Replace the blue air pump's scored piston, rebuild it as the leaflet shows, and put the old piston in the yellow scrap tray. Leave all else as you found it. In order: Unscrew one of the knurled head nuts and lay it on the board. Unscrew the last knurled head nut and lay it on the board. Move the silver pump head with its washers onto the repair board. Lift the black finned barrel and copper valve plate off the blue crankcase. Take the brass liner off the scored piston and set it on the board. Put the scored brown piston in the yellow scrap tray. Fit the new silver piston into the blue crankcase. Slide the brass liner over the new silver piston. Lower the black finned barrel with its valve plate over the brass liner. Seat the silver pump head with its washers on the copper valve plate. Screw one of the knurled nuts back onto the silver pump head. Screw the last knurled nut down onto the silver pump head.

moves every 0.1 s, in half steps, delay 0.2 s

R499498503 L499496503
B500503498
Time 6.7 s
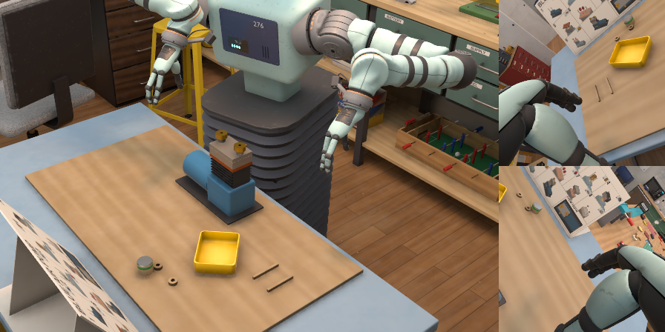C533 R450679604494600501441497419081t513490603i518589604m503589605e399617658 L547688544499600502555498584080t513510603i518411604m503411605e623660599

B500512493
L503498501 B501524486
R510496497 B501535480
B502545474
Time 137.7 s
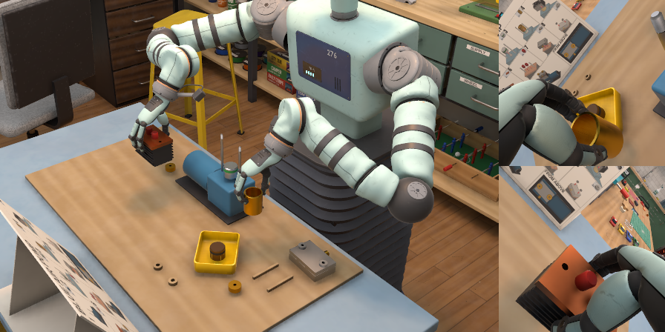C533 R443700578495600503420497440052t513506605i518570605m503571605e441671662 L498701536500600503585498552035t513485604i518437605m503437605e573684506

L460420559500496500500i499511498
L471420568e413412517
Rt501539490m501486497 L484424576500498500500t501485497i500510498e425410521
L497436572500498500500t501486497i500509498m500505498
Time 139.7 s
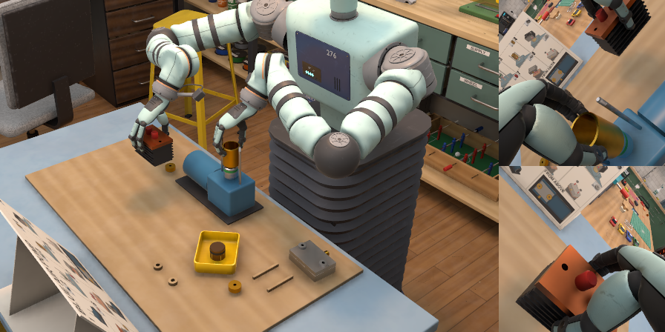C533 R443700578495600503420497440052t512506605i518570605m504571605e441671662 L489695565500600503583498555035t513485604i517437605m504437606e543666514

L501504502498500501500
L503506501
L503506501
L503506503
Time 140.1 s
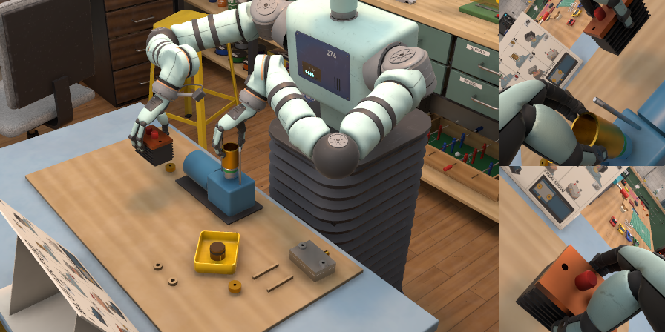C533 R443700578495600503420497440052t512506605i518570605m504571605e441671662 L488697565500600502583499555035t513485604i517437605m504437606e542667514

L504506501
L504506501
L503506501
L503506501
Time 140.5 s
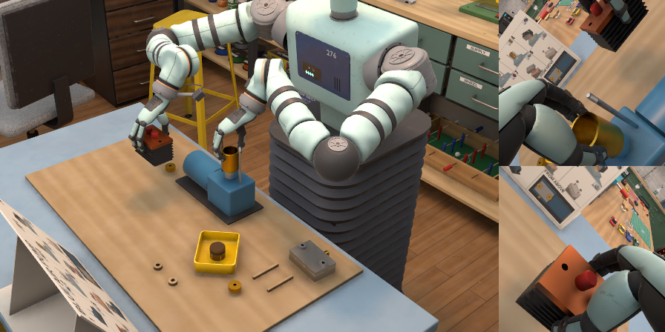C533 R443700578495600503420497440052t512506605i518570605m504571605e441671662 L488699565500600502583499555035t513485604i517437605m504437606e543669514

L504506501
L503506501e504520505
L503506501
L504506501
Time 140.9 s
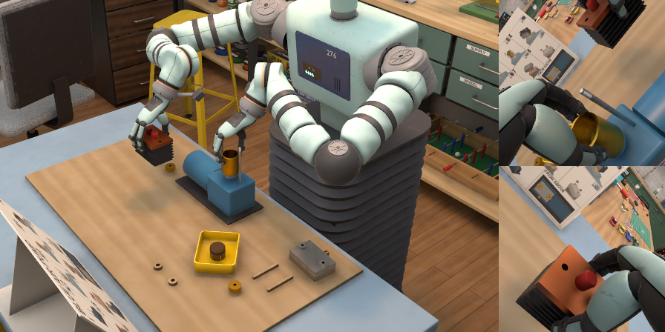C533 R443700578495600503420497440052t512506605i518570605m504571605e441671662 L488701565500600502583499555035t513485604i517437605m504437605e543672515

L503506501
L503506501
L504506501
L505506503
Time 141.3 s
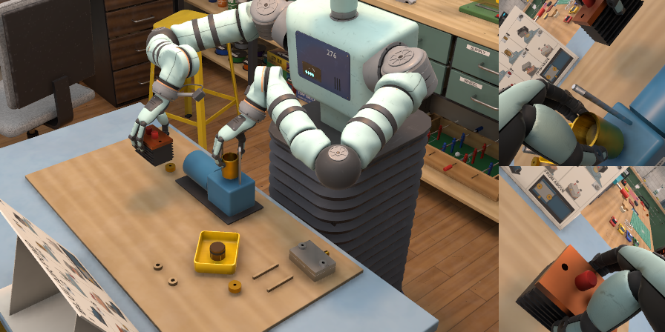C533 R443700578495600503420497440052t512506605i518570605m504571605e441671662 L488704565500600502583499555035t513485604i517437605m504437605e544674515

L503506503
L503506501
hold
L503494501
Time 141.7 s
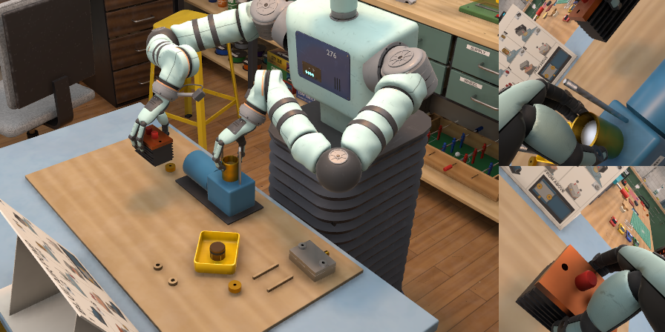C533 R443700578495600503420497440052t512506605i518570605m504571605e441671662 L488705565500600502583499555035t512485604i517437605m504437605e545676516

Lt501483497i500511498m500506498
hold
Rt505539490m500486496
hold
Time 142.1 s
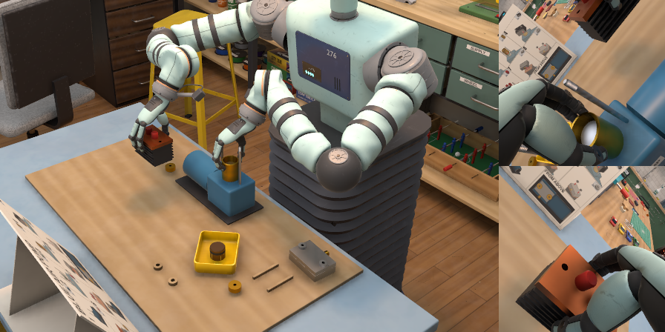C533 R443700578495600503420497440052t512506605i518570605m504571605e441671662 L488705565500600502583499555035t512485604i518437605m503438605e544676516

hold
L504498501t501490498i500506499m500503499
Lt500499500i500501500m500501500
Lt500501500i500499500m500499500
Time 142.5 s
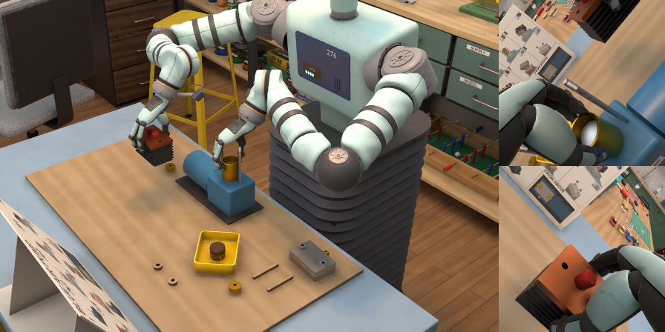C533 R443700578495600503420497440052t514506605i518570605m504570605e441671662 L488705565500600502583499555035t512485605i518437605m503437605e545676516

Lt500502500i500499500m500498500
Lt500502500i500498500m500498500
Rt502539490 Lt500503500i500497500m500497500
L503496501t500507500i500492500m500492500
Lt500507500i500492500m500491500
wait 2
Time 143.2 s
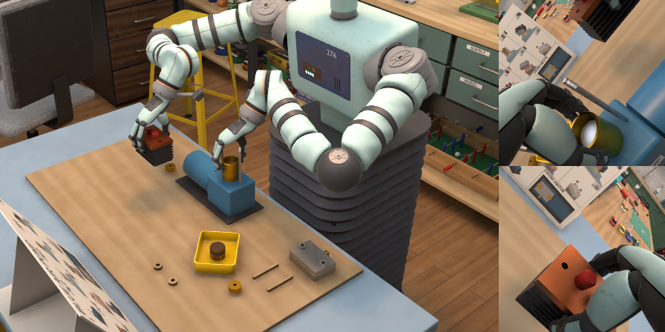C533 R443700578495600503420497440052t514506605i518570605m504570605e441671662 L488705565500600502583499555048t512491605i518431606m503431605e545676516

hold
Rt501539490
hold
hold
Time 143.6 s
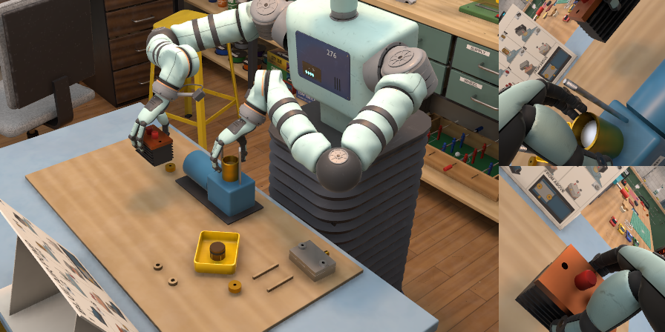C533 R443700578495600503420497440052t513506605i518570605m504570605e441671662 L488705565500600502583499555056t512495605i518427605m503426605e545676516

L503490501
L503476501
L503460501
L505444503
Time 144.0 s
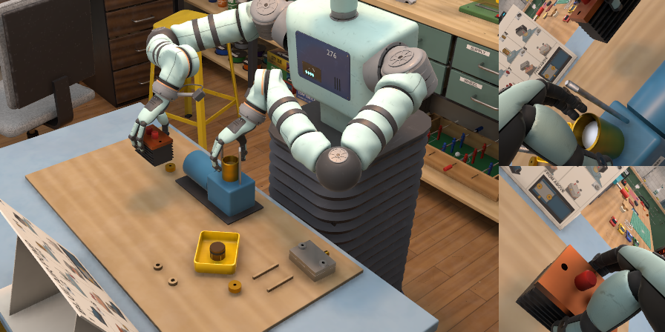C533 R443700578495600503420497440052t512506605i518570605m504571605e441671662 L488702565500600502583499555056t512495605i518427605m503426605e544674515

R506490500 L505434503
R515484500 L503432503e489444497
R526476496 L504436499e494452495
R536468493 L506444492e502460493
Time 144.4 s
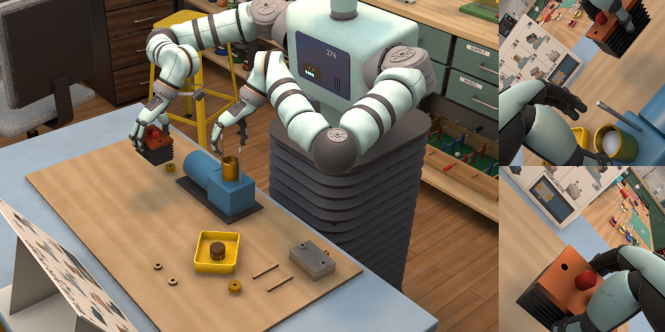C533 R445698578495600503420497440052t512506605i518570605m504571605e441671661 L488689565500600502583499555056t512495605i518426605m503426605e541661514

R541464491 L510462478500502500500t500505500i500495500m500495500e517486486
R547458490 L515490460500504500500t500510500i500489500m500490500e537524476
R551458488 L520516443500506500500e554560471
R551458488 L525532427500508500500e573588471
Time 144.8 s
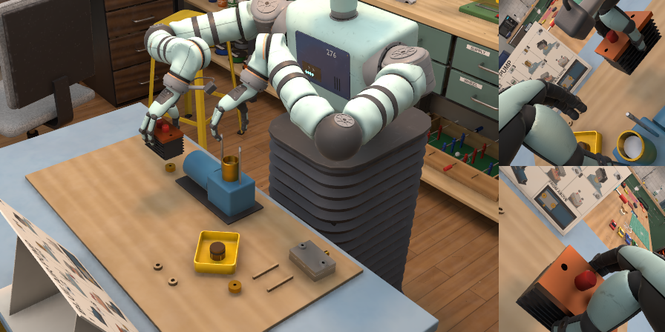C533 R454692576495600502420497440052t512506605i518570605m504571605e440665656 L490684559500600502584499553070t512502605i518419606m503420606e545657511

R550458491 L534540420500508500500e591596476
R550460491 L543544422498508501500e602590483
R551462490 L553544429498510501500e608580491
R553464490 L564544436500510500500e615566498
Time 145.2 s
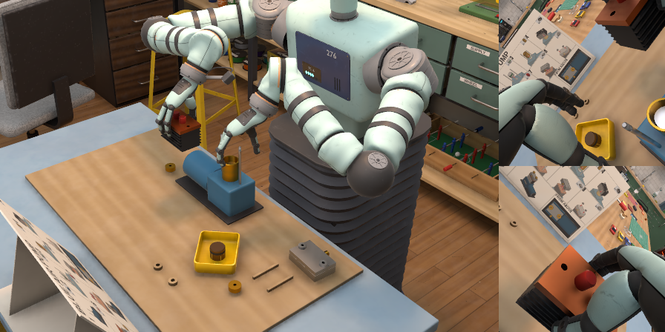C533 R463685574495600502420497440052t512506605i518570605m504571605e440657648 L496692543500600502587499549077t512505605i518415605m503416605e564676505

R553468490 L570544443499510498500e619554505
R553470490 L573544446497508499500e622544514
R553472490 L574546448498508501500
R554474492 L574546448500510500500
